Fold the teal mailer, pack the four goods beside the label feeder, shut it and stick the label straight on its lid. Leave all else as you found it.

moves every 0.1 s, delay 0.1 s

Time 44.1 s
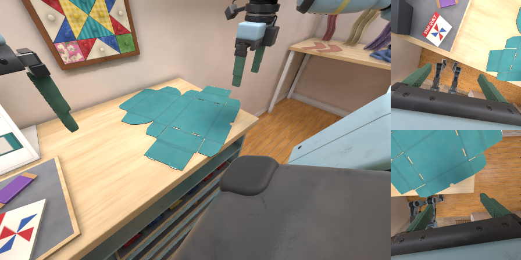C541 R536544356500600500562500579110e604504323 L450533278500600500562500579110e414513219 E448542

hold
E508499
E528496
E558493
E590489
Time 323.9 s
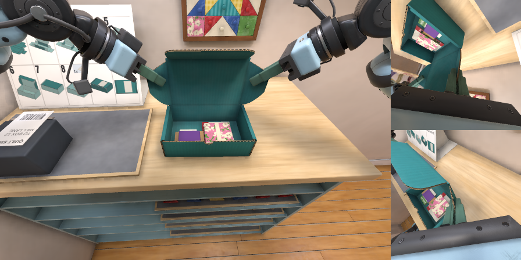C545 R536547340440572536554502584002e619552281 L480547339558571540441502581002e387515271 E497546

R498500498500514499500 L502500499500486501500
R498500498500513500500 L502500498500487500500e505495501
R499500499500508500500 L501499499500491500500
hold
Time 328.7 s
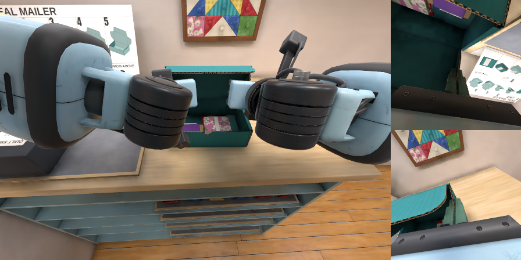C545 R532550337505539592600504493002e606538291 L484550337490538592401505487002e416507283 E497546

hold
R499503502504499500500 L501502501504501500500
R499505502507499500500 L501504501507501500500
R500506502509499500500 L501504501509501501500
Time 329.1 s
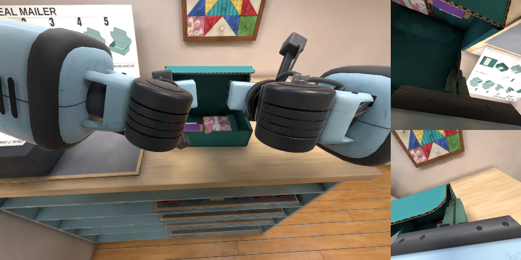C545 R532551338505536593600504494002e606539291 L484550338490536593401505488002e416508284 E497546

R500507502509500500500 L501504500509500501500
R500507503509500500500 L501505501509500501500
R499507503509500500500 L501505501509500500500
R499506503508500500500 L501505502508501500500e508504503
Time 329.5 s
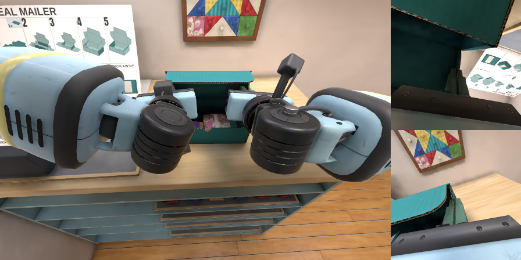C545 R532552338504523597600505494002e606542290 L484552338490523597401506488002e418511286 E497546

R500506502507500500500 L501505502507501501500
R499505503506499500500 L501504501506501501500
R499505503506499500500e500503500 L501504501506500500500
R499504502505500500500 L502503501505500500500
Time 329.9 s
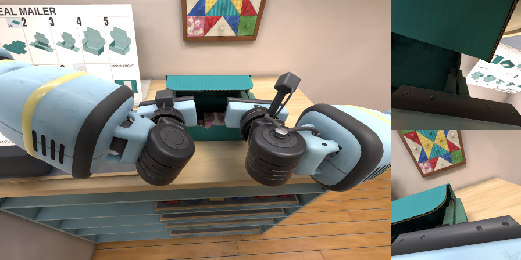C545 R532554339504512599600506495002e606546290 L484554339490511599401507489002e421512287 E497546

R499504502503500499500 L502502501
L501501501501501501500
R499502501
hold
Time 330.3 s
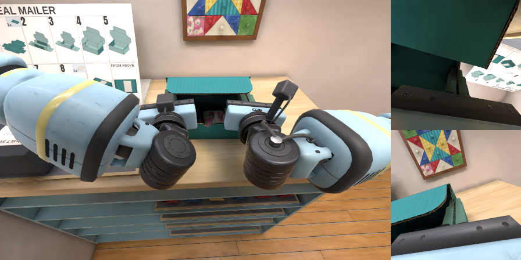C545 R532554340504506600600506495002e606546290 L484554339490506599401508489002e422513288 E497546

hold
R499502501500499500514
hold
hold
hold
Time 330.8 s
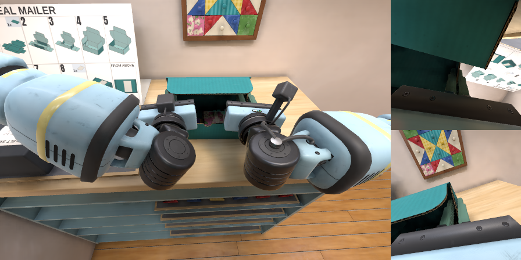C545 R531555340504506600600506496016e606546290 L484554339490506599401507490002e422513288 E497546

hold
hold
R500500497497498499500
R500499491494494497500
R500498486492491496500
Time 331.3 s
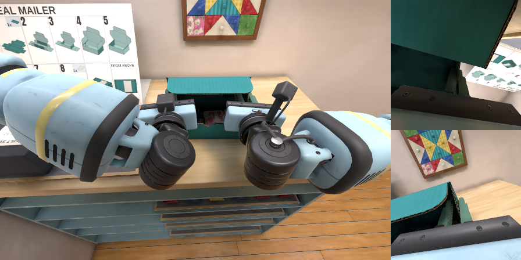C545 R531555339502508600600505497016e607546290 L484554339491506599401507490002e422513288 E497546

R500499485491489496500
R500500484488491497505e515486489
R501500482485496497500
R501501480483499498500
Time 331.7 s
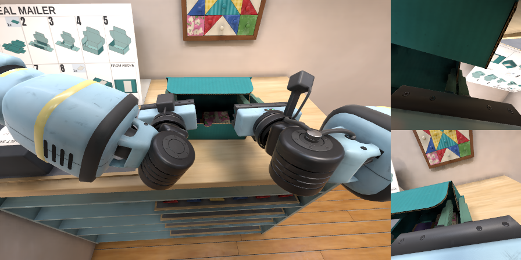C545 R531555333490522597599501510020e614541285 L484554339491506599401507491002e422513288 E497546

R500502480481500498497
R501501484485500498500
hold
R501500499
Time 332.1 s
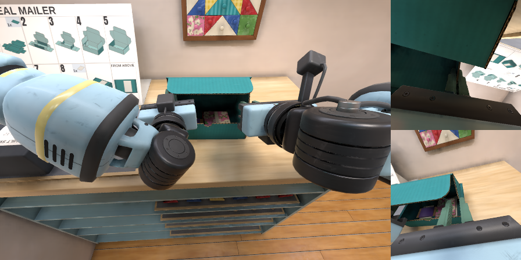C545 R532555325490545589599500512018e614536285 L484554339491506599401507490002e422513288 E497546

hold
hold
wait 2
R506497499494500499504e506492495
R513493497488500499500
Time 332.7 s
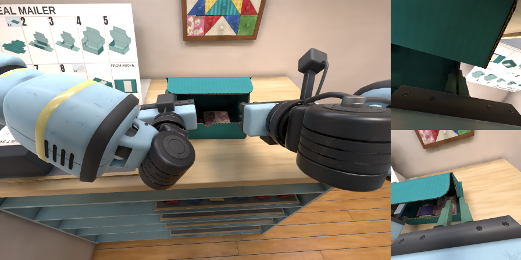C545 R532555324490546588599500511018e614536285 L484554339491506599401507490002e422513288 E497546

R516490496486500499500
R516491496486500499500
R516491496486500498500
R514490497486500498512
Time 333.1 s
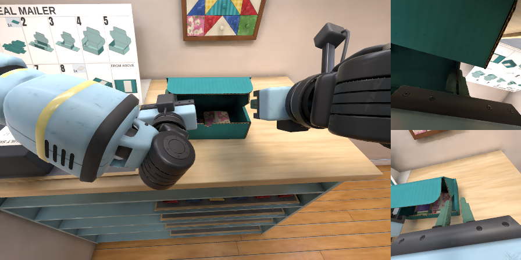C545 R538551323491562578599500511022e619531281 L484554339491506599401507490002e422513288 E497546

R508486503486501498500
R502482511486501499500e490484505
R499480514486501499500
R500481513486501499500
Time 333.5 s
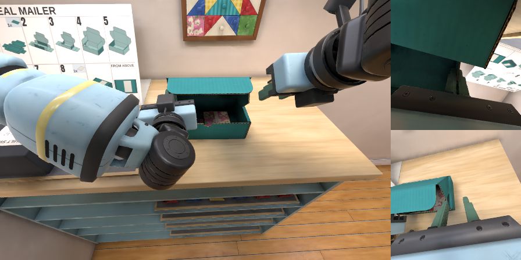C545 R542546324493577563599500511034e619526280 L484554339491506599401507490002e422514288 E497546

R501481512486501498500
R499482513486501498522
R490490515487501499500
R482499517488501499500e472487513
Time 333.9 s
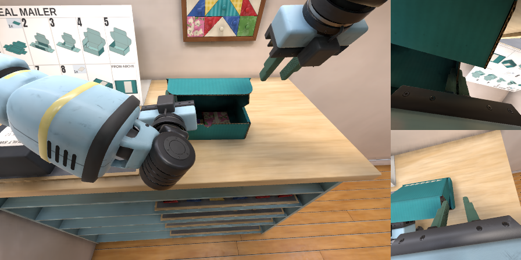C545 R542538330496589545600500509041e611521284 L484555339491506599401507490002e422514288 E497546

R477503518488501499500e469483512
R476502518488502499500
R475503519488502499500
R474507518488502499504
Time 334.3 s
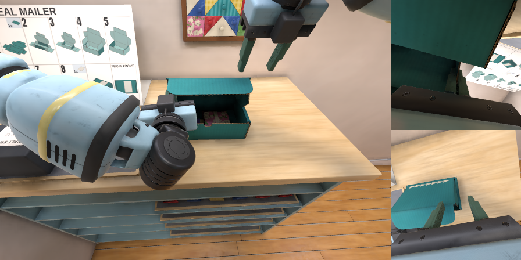C545 R533537337498596528600500508056e597515290 L484555339491506599401507490002e422514288 E497546

R469511516490502500500
R465517514491502500500
R463522512492502500500
R466522511492502500500
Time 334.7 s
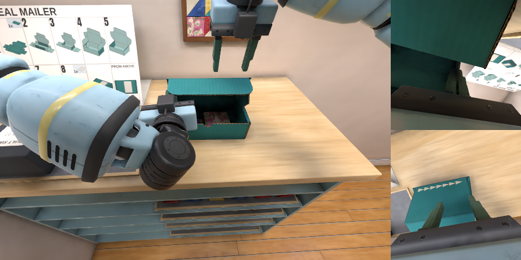C545 R520542344499599511600501505060e579516296 L484555339491506599401507490002e422514288 E497546

R480513507
R493505502499501500500
hold
hold
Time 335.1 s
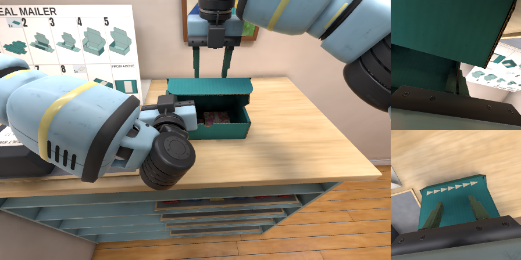C545 R510548347499600504600501502060e567518298 L484555339491506599401507490002e422514288 E497546

hold
R499502501
R499504502499500500500
R498505502
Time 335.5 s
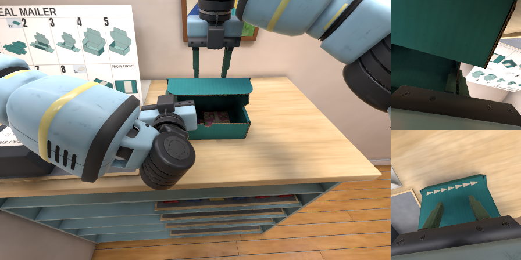C545 R510549347499600504600501502060e567519298 L484555339491506599401507490002e422514288 E497546

R498505501
R498505501499500500500
R499505502
R499506502
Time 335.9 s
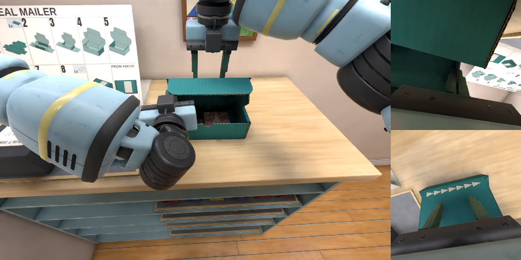C545 R509551348499600502600501502060e565520299 L484555339491506599401507490002e422514288 E497546

R499506502e498499501
R498505501499500500500
R498504501
R498505501499500500500
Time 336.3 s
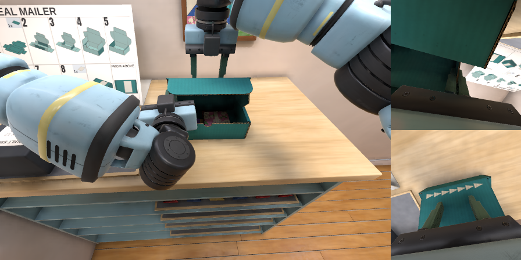C545 R508553348499600501600501502060e564520299 L484555339491506599401507490002e422514288 E497546

R499506502
R499505501
R499503499
R499502497
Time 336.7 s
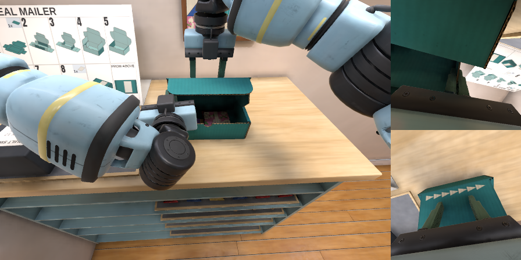C545 R508555349500600501600500502060e564521299 L484555339491506599401507490002e422514288 E497546

R500503497
hold
R500500501 L500500501
L500500501
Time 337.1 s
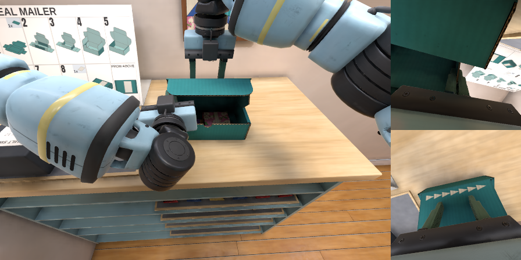C545 R508555348499600501600501502060e565521299 L484555339491506599401507490002e422514288 E497546

hold
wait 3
L500500500500500500514
hold
hold
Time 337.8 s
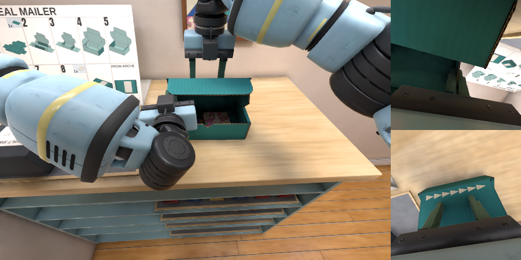C545 R508555348499600501600501502060e564521299 L484555339491506599401507490002e422514288 E497546

hold
hold
hold
L500500497500501501500
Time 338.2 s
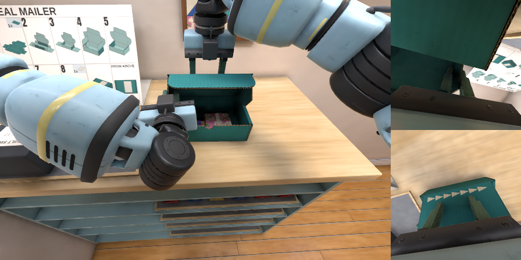C545 R508555348499600501600501502060e564521299 L484555339491506599401507490016e422514288 E497546

L501501491500502503500
L501501486500502504500
L501500485499502505500
R500501499 L501499479496504504500
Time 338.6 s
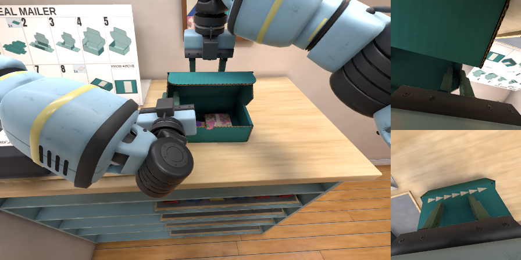C545 R508555348499600501600501502060e564521299 L485555335493506600400504493016e422513288 E497546

R501501498499500499500 L501499466491507502500e489488493
R502501498 L505496459487509500494
R501501498 L512490458486511500500e489483489
L518486468488510501490
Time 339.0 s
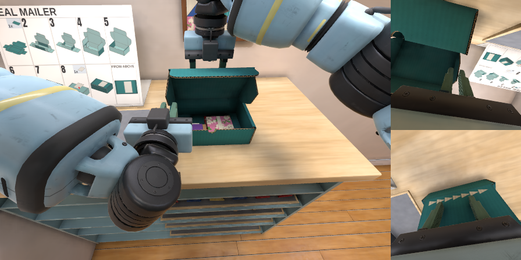C545 R508556348500600500600500502060e564522299 L486554322502517598400500502010e419509285 E497546

R500501499 L520481485491507501500
L520479496493505501500
L520478498494505501500e499495497
R500500499 L523481504495505500500e503503502
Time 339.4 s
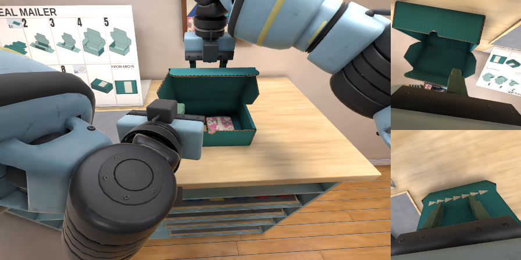C545 R508556348500600500600500502060e564522299 L494547314513532594401500513000e417503282 E497546

L528486517496503500500
R500500500 L527495522498502500500
L519506517
L509509509
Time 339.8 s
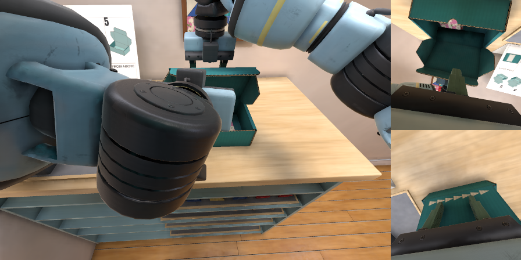C545 R508556347500600500600500502060e565522299 L505541319517537591402500518000e421504283 E497546

L503505504
hold
hold
hold
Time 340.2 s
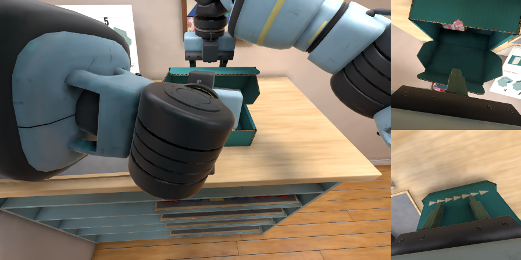C545 R508556347500600500600500502060e565522299 L507543322518537591402500519000e423506285 E497546

L491497493497504505520
L482494486495508509500e470497491
L476492483494510510500e463503490
R499500500 L474494486494510510517
